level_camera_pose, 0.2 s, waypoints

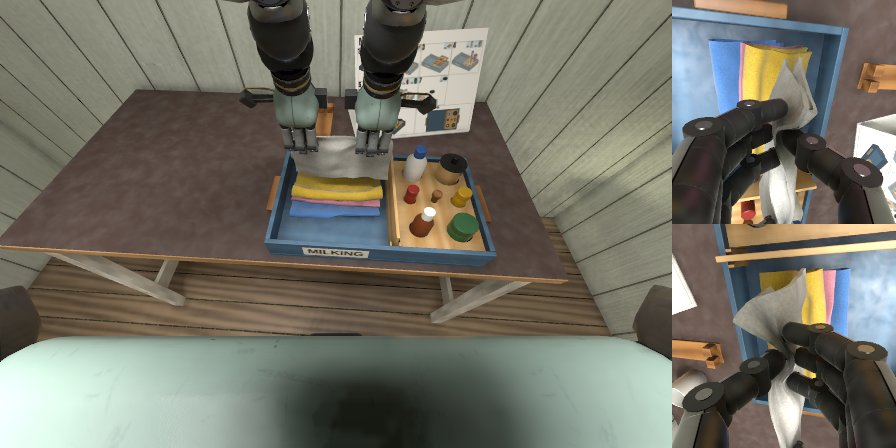R 74 346 423, 1 97 25, -6 25 -97, 5, tips 0 -8 143, 23 8 145, 0 15 147, -23 8 145. L -68 345 430, 1 97 26, 5 -26 96, 4, tips 0 7 143, 23 -6 144, 0 -15 147, -23 -7 145. Base. Head 0 58. Camera 1368, 0 85 53, 100 0 0
R519587356501597525494525403005t500500500i500500500m500500500r500500500 L483586358501597526505474596004t500500500i500500500m500500500r500500500 B500500500 E500500

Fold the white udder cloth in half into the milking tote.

R519587356501597526494526403000t500507497i500499499m500493498r500500499 L483587358501597526505474596000t500494497m500509497r500501499
